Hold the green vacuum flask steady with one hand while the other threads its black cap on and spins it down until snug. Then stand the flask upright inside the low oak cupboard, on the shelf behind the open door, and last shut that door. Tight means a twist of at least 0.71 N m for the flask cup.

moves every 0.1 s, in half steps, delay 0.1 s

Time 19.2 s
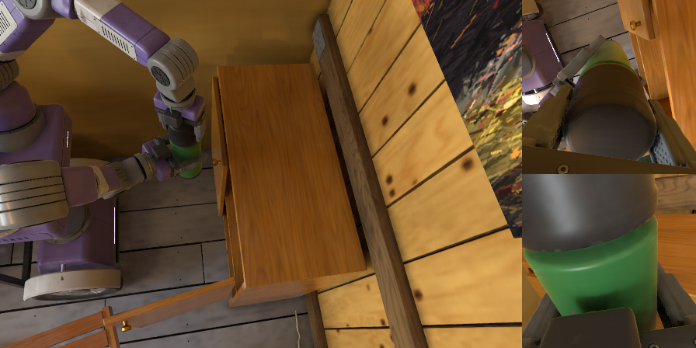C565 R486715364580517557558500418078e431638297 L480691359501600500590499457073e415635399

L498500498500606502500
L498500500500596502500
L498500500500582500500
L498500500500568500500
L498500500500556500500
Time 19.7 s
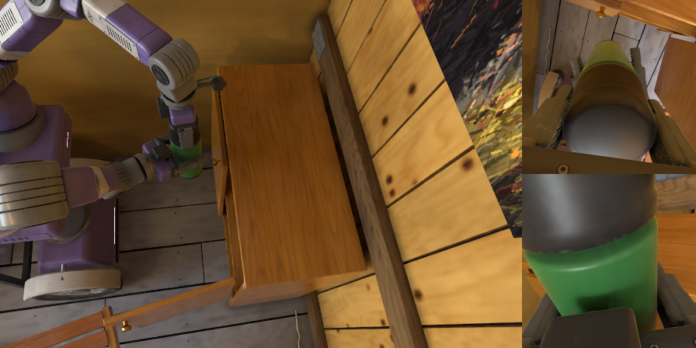C565 R487715364580517557558500418078e431639297 L480691359501600499519499402073e418639402

L498500500502544500500
L498500500500536500500
L500500500500530502500
R498496502500496500500 L500500500502526502500
L500500498502524500500
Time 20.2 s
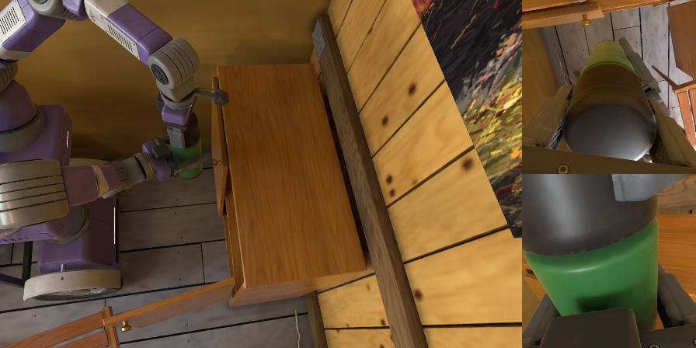C565 R487715364581517556557500418078e431639297 L480691359500600499480499402073e419640403

R498496500498494498500 L498498498500522500500
L498498500500516500500
L498498500500512500500
L498498500500508500500
L498498498500508500500
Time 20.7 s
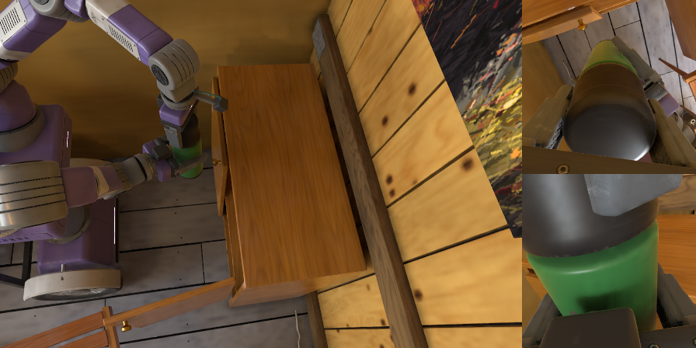C565 R487715364580517557558500419077e430638297 L480692359501600500465500406073e419640404

L498498500500508500500
L498498498500508502500
R498498502 L498496500500512502500
L498498500500516500500
L498498500500516500500
